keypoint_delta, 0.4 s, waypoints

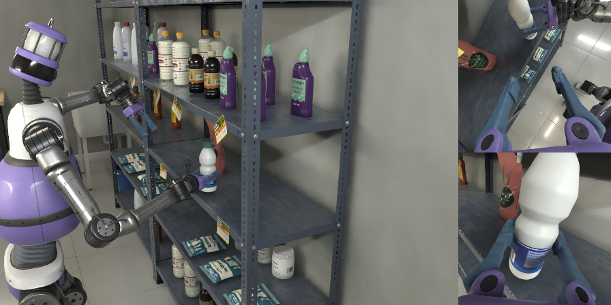R -90 627 1636, 47 -2 88, 88 0 -47, 64. L -332 465 1700, 56 82 -12, -34 9 -94, 60. Camera 729, 0 31 95, 100 1 0

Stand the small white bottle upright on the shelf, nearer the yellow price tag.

R530519498528500490505500489 L500500499499500501500500501
